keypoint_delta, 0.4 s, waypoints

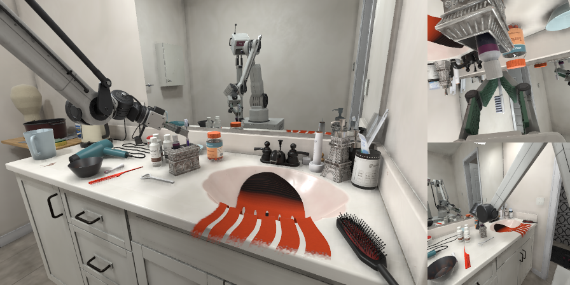R -120 175 806, 78 50 39, -44 0 90, 5. Base. Camera 325, -1 26 96, 100 5 0

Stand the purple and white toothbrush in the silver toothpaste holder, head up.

R500507500498502504502502496
